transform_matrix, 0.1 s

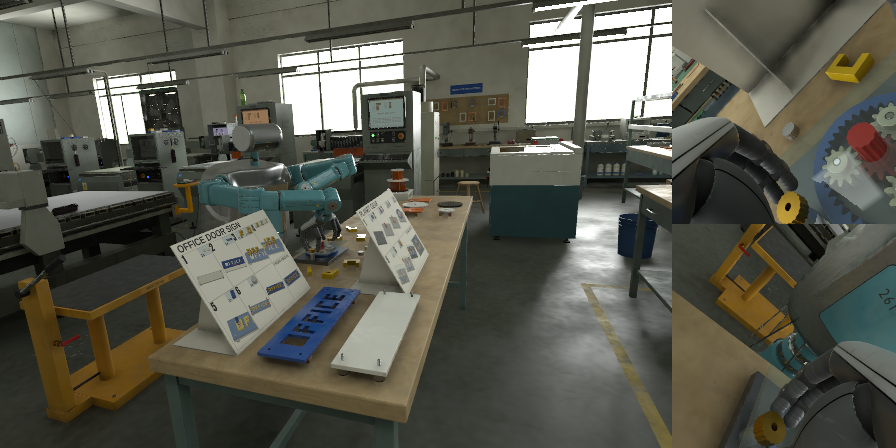R 493 -108 63, 0 10 -100, -100 0 0, 30, tips 16 24 124, 21 70 125, 4 69 125. L 457 50 63, 3 4 -100, -97 -22 -4, 30, tips 15 -24 124, 21 -70 126, 4 -69 125. Base. Camera 1463 -1292 518, -57 79 -23, 82 57 -6
right matrix: 0.002 -1.000 0.005 0.493 -0.995 -0.002 0.095 -0.108 -0.095 -0.005 -0.995 0.063; gripper: 0.030; thumb: 0.016 0.024 0.124; index: 0.021 0.070 0.125; middle: 0.004 0.069 0.125
left matrix: 0.223 -0.974 0.028 0.457 -0.974 -0.221 0.043 0.050 -0.036 -0.037 -0.999 0.063; gripper: 0.030; thumb: 0.015 -0.024 0.124; index: 0.021 -0.070 0.126; middle: 0.004 -0.069 0.125
base: 0.000 0.000 0.000

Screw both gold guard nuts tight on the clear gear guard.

right matrix: 0.002 -1.000 0.005 0.493 -0.996 -0.001 0.094 -0.108 -0.094 -0.005 -0.996 0.062; thumb: 0.015 0.024 0.124
left matrix: 0.223 -0.974 0.028 0.457 -0.974 -0.221 0.043 0.050 -0.035 -0.036 -0.999 0.063; index: 0.021 -0.069 0.126
